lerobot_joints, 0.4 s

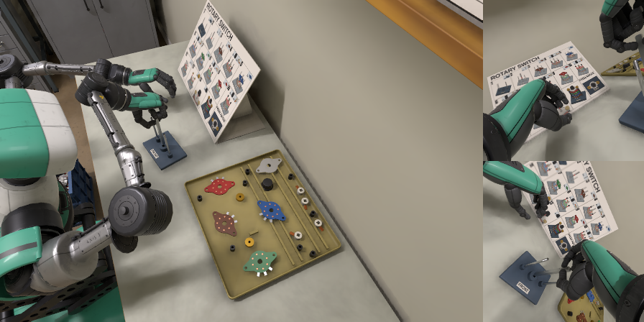R joints 142 13 -79 105 76 -100 66, 496 67 132, 16 -23 -96, 94 32 8, 0, tips 18 36 106, 19 54 108, 7 45 65, -10 42 57, -22 41 52. L joints 112 97 -79 133 74 -20 35, 569 224 78, 50 -43 -75, -75 22 -63, 20, tips 15 -30 124, 21 -64 125, 4 -65 125, -12 -65 122, -27 -67 109. Torso joints 54. Base. Camera 432 -577 806, 27 51 -82, 89 -45 2
{"right_j1.pos": 142.1, "right_j2.pos": 13.2, "right_j3.pos": -79.3, "right_j4.pos": 105.3, "right_j5.pos": 75.8, "right_j6.pos": -99.9, "right_j7.pos": 66.1, "right_grip.pos": 0, "right_thumb_x.pos": 17.5, "right_thumb_y.pos": 35.6, "right_thumb_z.pos": 106.4, "right_index_x.pos": 19.1, "right_index_y.pos": 54.5, "right_index_z.pos": 108.0, "right_middle_x.pos": 6.6, "right_middle_y.pos": 44.7, "right_middle_z.pos": 64.5, "right_ring_x.pos": -10.3, "right_ring_y.pos": 42.4, "right_ring_z.pos": 57.3, "right_little_x.pos": -21.6, "right_little_y.pos": 41.0, "right_little_z.pos": 52.2, "left_j1.pos": 111.8, "left_j2.pos": 97.2, "left_j3.pos": -79.1, "left_j4.pos": 133.5, "left_j5.pos": 73.7, "left_j6.pos": -19.7, "left_j7.pos": 35.1, "left_grip.pos": 20, "left_thumb_x.pos": 14.8, "left_thumb_y.pos": -29.5, "left_thumb_z.pos": 124.3, "left_index_x.pos": 21.0, "left_index_y.pos": -63.8, "left_index_z.pos": 125.2, "left_middle_x.pos": 4.1, "left_middle_y.pos": -64.6, "left_middle_z.pos": 124.9, "left_ring_x.pos": -12.4, "left_ring_y.pos": -65.0, "left_ring_z.pos": 121.7, "left_little_x.pos": -27.4, "left_little_y.pos": -67.1, "left_little_z.pos": 109.3, "t1.pos": 53.6, "forward.pos": 0.0, "left.pos": 0.0, "turn_left.pos": 0.0}

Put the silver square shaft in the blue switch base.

{"right_j1.pos": 143.1, "right_j2.pos": 12.7, "right_j3.pos": -81.2, "right_j4.pos": 105.5, "right_j5.pos": 76.2, "right_j6.pos": -99.7, "right_j7.pos": 66.9, "right_grip.pos": 0, "right_thumb_x.pos": 18.2, "right_thumb_y.pos": 40.2, "right_thumb_z.pos": 104.4, "right_index_x.pos": 19.8, "right_index_y.pos": 50.4, "right_index_z.pos": 105.9, "right_middle_x.pos": 6.6, "right_middle_y.pos": 44.8, "right_middle_z.pos": 64.5, "right_ring_x.pos": -10.6, "right_ring_y.pos": 41.7, "right_ring_z.pos": 57.9, "right_little_x.pos": -21.0, "right_little_y.pos": 40.2, "right_little_z.pos": 52.9, "left_j1.pos": 111.5, "left_j2.pos": 97.1, "left_j3.pos": -79.6, "left_j4.pos": 133.4, "left_j5.pos": 73.0, "left_j6.pos": -19.3, "left_j7.pos": 35.5, "left_grip.pos": 21, "left_thumb_x.pos": 14.8, "left_thumb_y.pos": -29.3, "left_thumb_z.pos": 124.3, "left_index_x.pos": 21.0, "left_index_y.pos": -64.0, "left_index_z.pos": 125.3, "left_middle_x.pos": 4.1, "left_middle_y.pos": -64.1, "left_middle_z.pos": 124.9, "left_ring_x.pos": -12.5, "left_ring_y.pos": -65.2, "left_ring_z.pos": 121.7, "left_little_x.pos": -27.3, "left_little_y.pos": -67.0, "left_little_z.pos": 109.3, "t1.pos": 55.7, "forward.pos": -0.2, "left.pos": 0.0, "turn_left.pos": 0.0}
